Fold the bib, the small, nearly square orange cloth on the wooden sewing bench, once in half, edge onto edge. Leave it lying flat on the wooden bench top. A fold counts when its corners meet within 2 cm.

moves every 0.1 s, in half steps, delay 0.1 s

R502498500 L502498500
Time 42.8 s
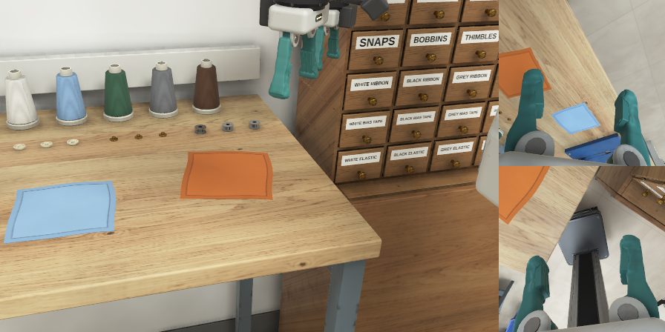C528 R537573494500600500547500588072e598477472 L517556414500600500453500412072e580466385

R497504494500498502500 L495504511498512500500
R489512489501494506493 L483514528496530500493
R478522480503490508500 L469526550494552503500
R467528475503486512496 L457536567492570503496
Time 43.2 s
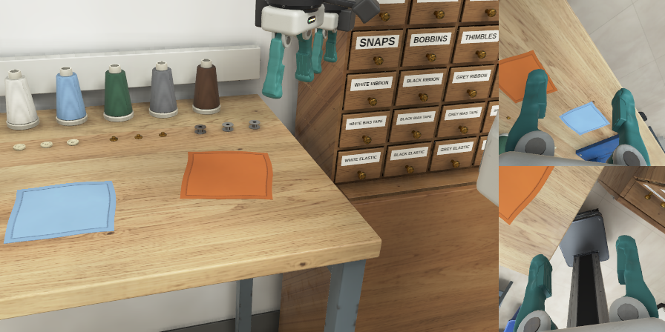C528 R535575493498600500545501589065e597477472 L515558417500600498442499419065e577467387

R465534472504484514500 L452542574490578503500
R467536474504484514496 L452546576488582503495
R469538473504484514500 L454548576491582505500
R469538473502484514495 L454550576491582505496
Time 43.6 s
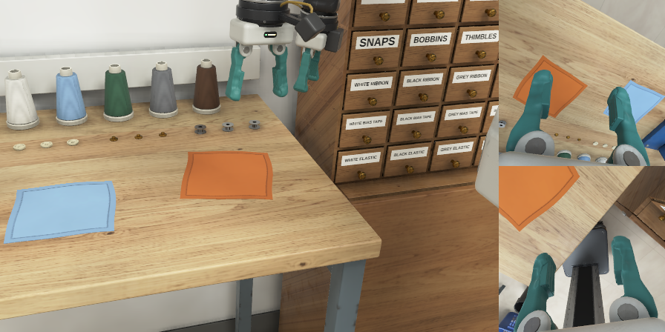C528 R528582488490599502535502594057e593480472 L505567432496600492408493461057e563473396

R471538473502484514500 L454552574491582505500
R471540475504484514496 L454554572491582505496
R471542475504484514500 L454558572491584505500
R473544477504484514500 L455560569491584505500
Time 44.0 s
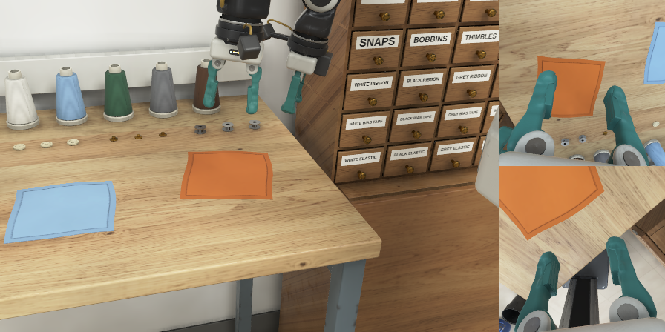C528 R522590483482598502525503597048e588484472 L496577445490599489401491510049e551484405

R475544479504484514500 L457564567491582505500
R475546479504482516500 L459566565491582505500
R478546480502482516500 L460570561491582505500
R480550482502484514500 L462574559491584505500
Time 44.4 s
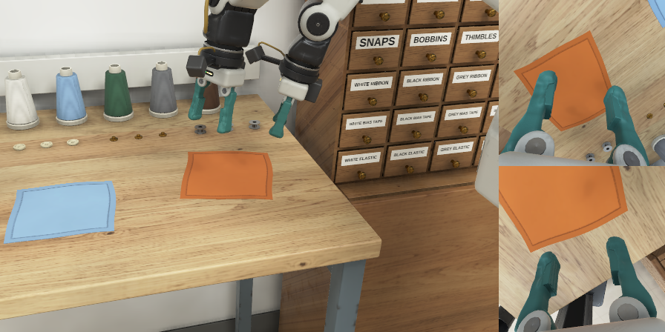C528 R516600478471596502512502599048e583490472 L486591460481598490427493568049e542499413

R482550486504484514500 L466578554492584505500
R485552488504484514500 L469584550492584505500
R491544489504486514500 L478576537492572505500
R495536492501490510500 L487564526494556505500
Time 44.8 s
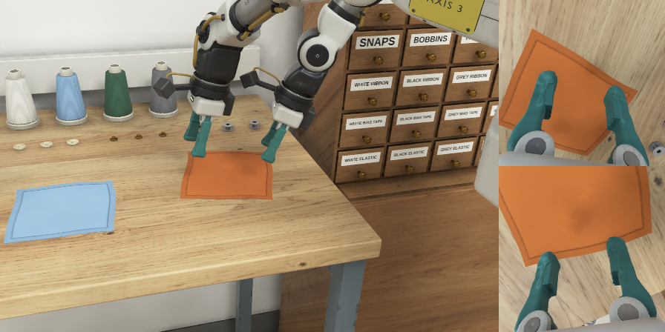C528 R512611475463593500501501600048e577497473 L479608471476597496476498597049e537518419

R498520496501494506500 L493538513496536504500
R500508500
R502500500500498502500
hold
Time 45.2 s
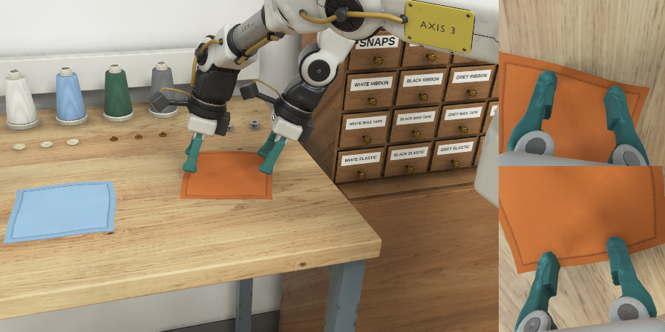C528 R511615475460592499497500600048e575501474 L478615474474597499497500600049e537528421

L502498498
hold
hold
R504498498 L504496498
hold
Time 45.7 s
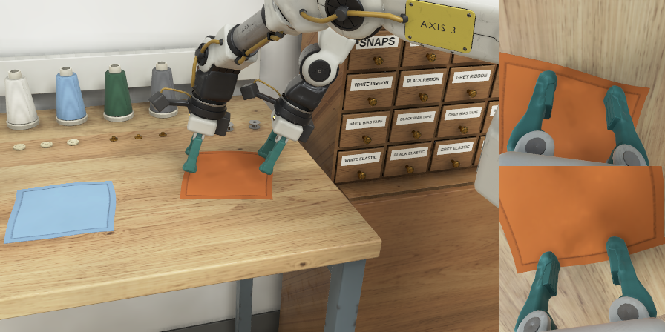C528 R511615475459591498496500600048e575502475 L478615474474596499497500600049e537528421

hold
hold
R502506500 L504508498
R502516498 L506518495
R504520498 L504522496
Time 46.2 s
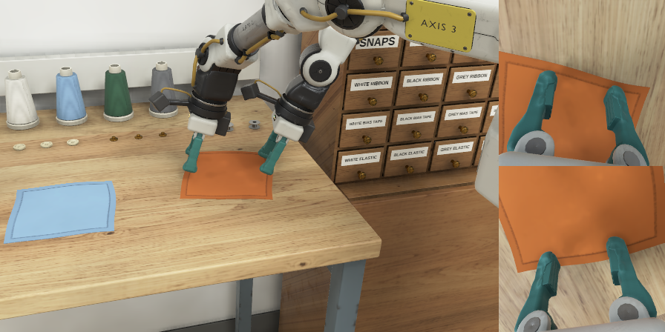C528 R511615475459591498497500600048e575502474 L478615473474596499497500600049e537528421

R502518498500500500472 L502518498500500500472
R502514500 L502512498
R502508500 L504508500
hold
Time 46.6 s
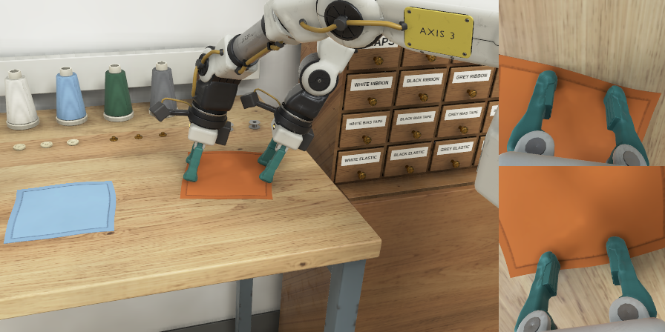C528 R511619475459591498496500600048e574504474 L478619473474597499497500600047e537531421

hold
L502504500500500500497
L502504498500500500490
L502504498500500500505
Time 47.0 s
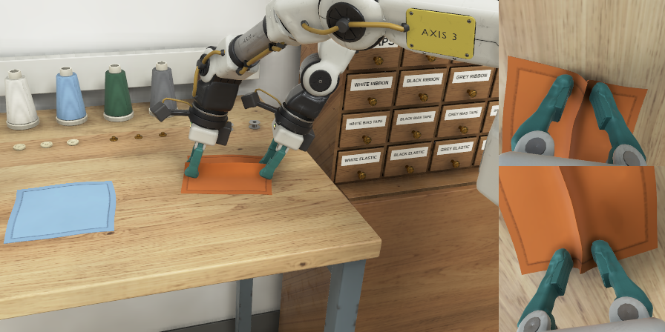C528 R512619475459591498496500600020e574505474 L478619473474596499497500600018e537532421

L502504498500500500509
hold
hold
R502500500500500500490 L502498498500500498491
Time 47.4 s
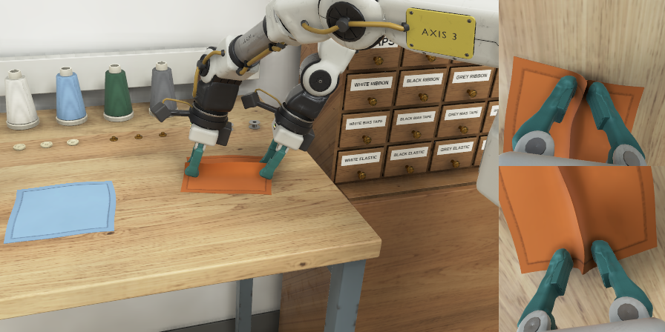C528 R512619475459591498496500600020e574505474 L478619473473596499497500600017e537532421

R502494500500500500490 L502494498500500498490
R502492500500500500490 L500494500500500500494
L502494500500500502493
L504494500
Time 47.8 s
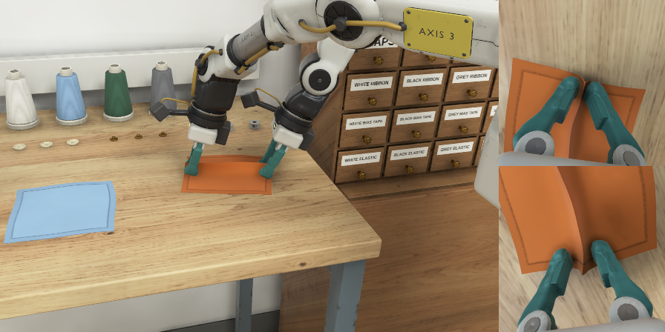C528 R511619475459591498496500600020e574504474 L478619473474597499497500600007e537531421

R502498500500500500487
R500496500 L504496498
L502496498
R502492498 L502492498
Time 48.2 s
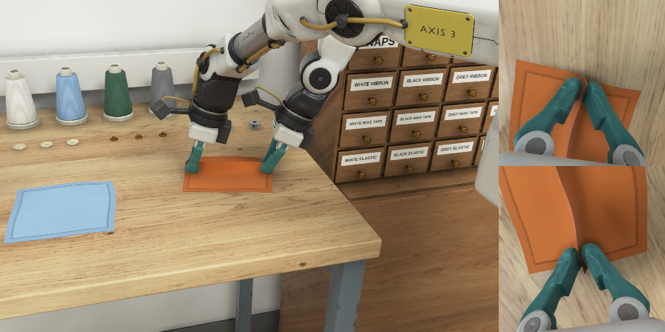C528 R512618475459591498496500600002e574504474 L478619473474596499497500600002e537530421

R502490498 L502488498
R502482498 L504480498
R504476500 L504474498
R502468500 L502466500
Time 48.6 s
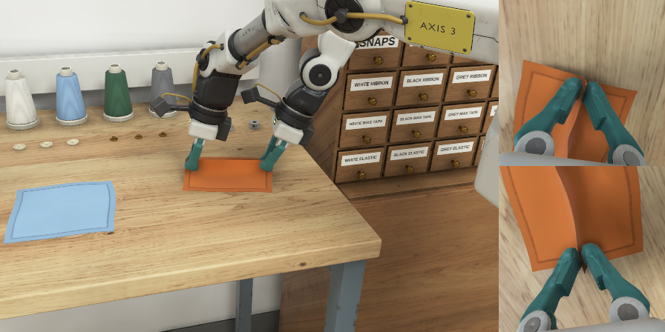C528 R511616475459591498496500600002e575502474 L478617473473596499497500600002e537528421

R502466500 L502466500
R500476498 L502476498
hold
hold
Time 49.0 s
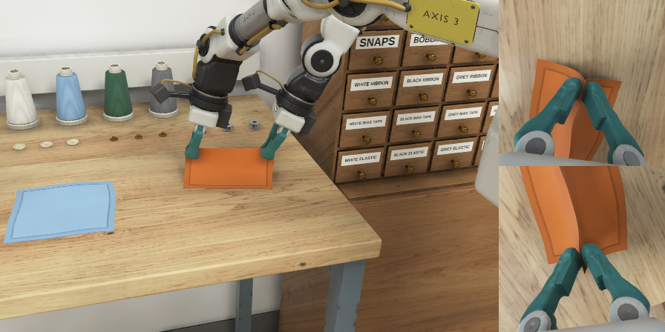C528 R512610475459591498496500600002e577498474 L478611473473596499497500600002e537524420

hold
L502498500502500500500
R504498500
hold
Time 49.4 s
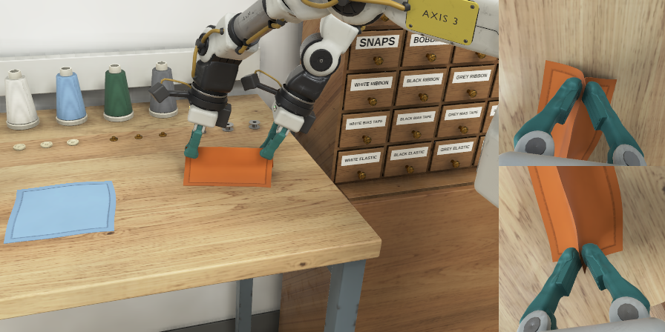C528 R511611475459591498496500600002e577498474 L478611473474596499497500600002e537524420

R502486500 L504486500
R502464500502500500500 L504464500
R501450494504500500500 L503450494504500500500
R502452484506500501500 L502450484506500499500
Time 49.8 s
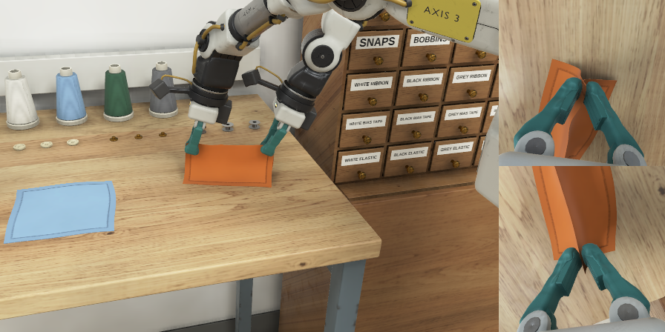C528 R512608475459591499497500600002e578496473 L478608473474596499497500600002e537521420

R503472470510500501500 L502470468510500499500
R501494456514500500500 L501494456512500501500
R502516445516500500500 L502516445514500500500
R504530441516500500500 L504530441514500500500
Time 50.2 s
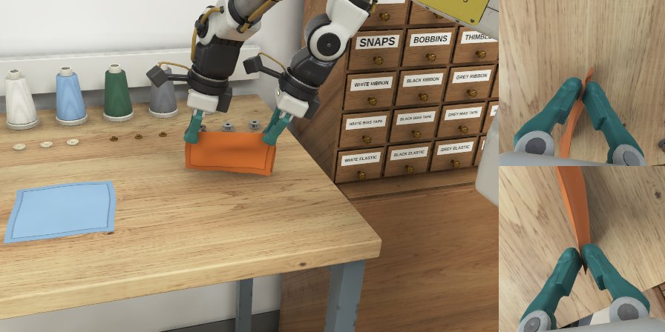C528 R512602469459591504496494600002e580491463 L479602468473596506497493600002e536511413

R504540441514500500500 L503540439514500500500
R502544445514500500500 L504544443514500500500
R503542451512500501500 L503540453512500499500
R504534461510500501500 L504532463508500499500
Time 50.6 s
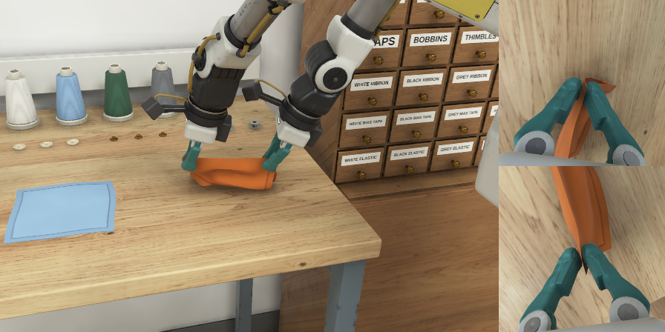C528 R512609458459590513496484599002e577498444 L479610456473595515497483599002e533508405

R505526471506500501515 L505526471504500500515
R504516483 L504516481
R503508492 L501506492
L502500498
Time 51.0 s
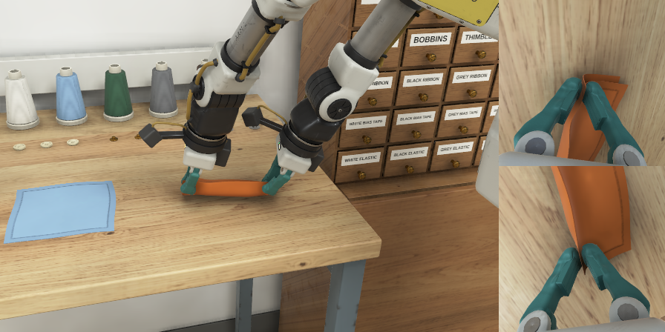C528 R512615452459589517496479598002e578504434 L479615450474595519497479598003e531509402

hold
hold
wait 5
R504498502 L504498502
hold
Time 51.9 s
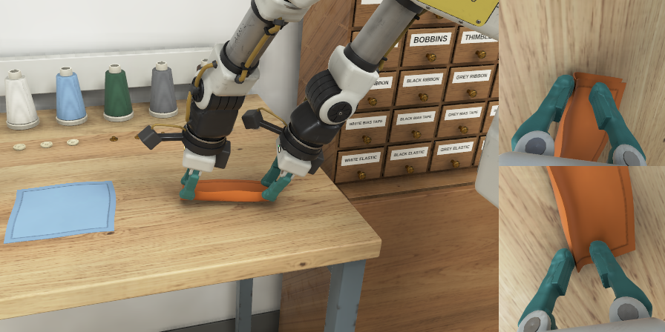C528 R512615451459589517496479598017e578504433 L479616449474595519497480598017e531509401

hold
L502498502
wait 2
R503498490494500501500 L503496490494500501500
R504496477486500500500 L504498477486500502500
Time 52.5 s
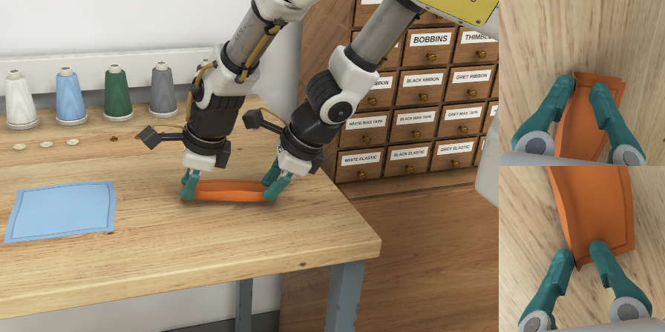C528 R512615451459590517496480598017e578504433 L479616450474595519497480598017e531510402

R503500473482500500500 L505502473482500500500
R503506475480500500500 L503508475480500500500
R504514483478500498500 L502514482478500498500
R503518490480500498500 L503518490480500500500
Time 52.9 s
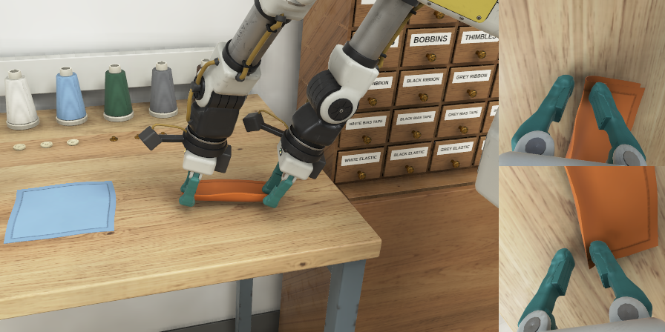C528 R513616446459591506496492600017e576503439 L479617444474596507497492600017e532509404

R502514496486500500500 L504514498486500500500
R502502498494500501512 L502502500494500501512
R506480501 L502478500
R510456503500500500537 L498456500500498500537
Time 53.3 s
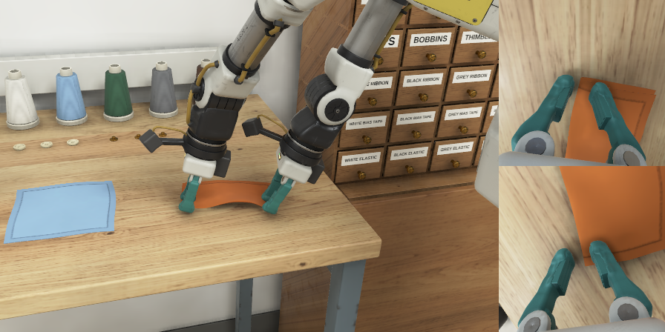C528 R513619445459591499497500600017e573503447 L479619444474597499497500600017e533512407

R521430506 L484430502
R533414508500500500540 L470412505500500500540
R546412513500500500528 L457410509500500500536
R552420514 L453420513
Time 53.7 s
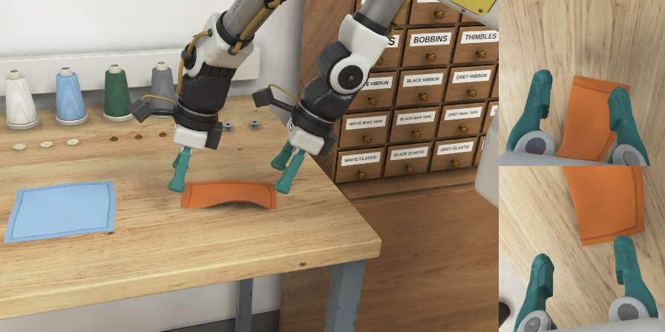C528 R517604446459591499497500600066e580493449 L475605444474597499496500600063e534506404

R544444515 L459444513500500500500
R534464512 L467462510
R521484508 L482482504
hold
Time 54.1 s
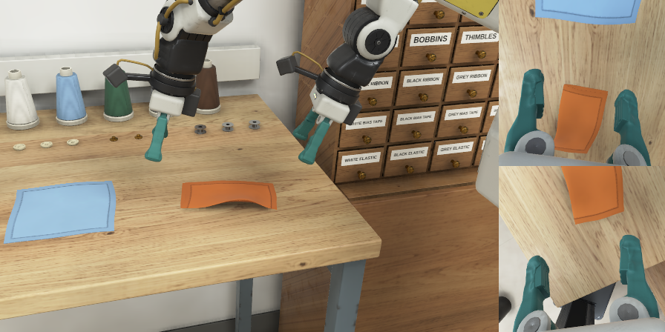C528 R525594449459591499496500600072e590482452 L467594446474597499496500600072e533506402

hold
hold
hold
hold
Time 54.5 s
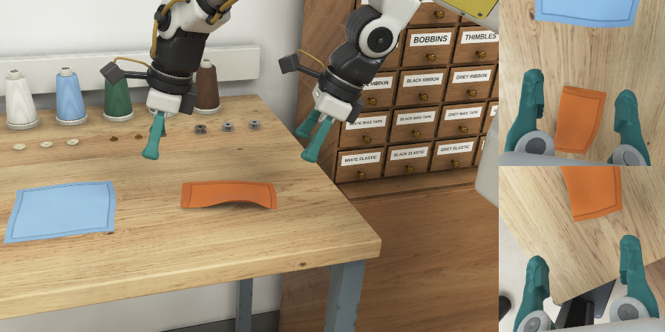C528 R526594449459591499497500600072e590481452 L466594446474597499496500600072e533506402

hold
hold
hold
hold
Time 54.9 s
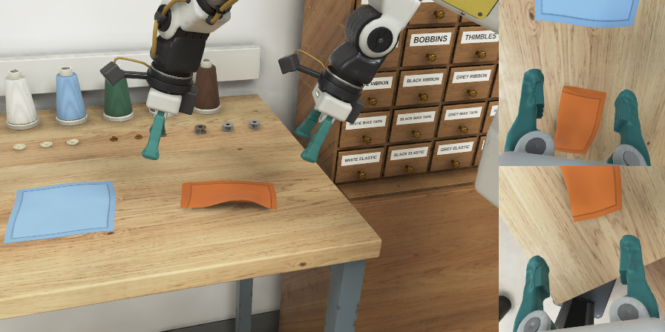C528 R526594449459591499497500600072e590481452 L466594446474597499496500600072e533506402

done
